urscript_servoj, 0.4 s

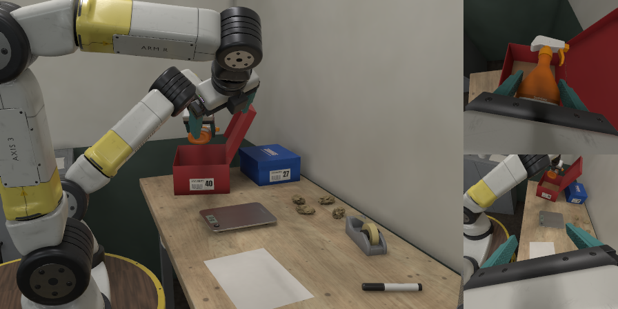R joints 7 -11 -4 106 42 87 57, 422 -77 1316, 11 78 -62, 93 15 35, 110. L joints -3 49 -78 81 51 35 172, 586 704 1102, 26 63 -73, 92 -38 0, 78. Camera 159 -941 1492, 30 91 -27, 95 -32 -2
servoj([0.1139, -0.1843, -0.0710, 1.8460, 0.7304, 1.5170, 0.9991]) # right
rq_move(0) # right
servoj([-0.0488, 0.8557, -1.3637, 1.4152, 0.8898, 0.6190, 3.0005]) # left
rq_move(73) # left

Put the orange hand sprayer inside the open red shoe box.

servoj([0.1139, -0.1844, -0.0712, 1.8456, 0.7301, 1.5183, 0.9992]) # right
servoj([0.0278, 0.9988, -1.2842, 1.4681, 1.1205, 0.4945, 2.8789]) # left
rq_move(96) # left
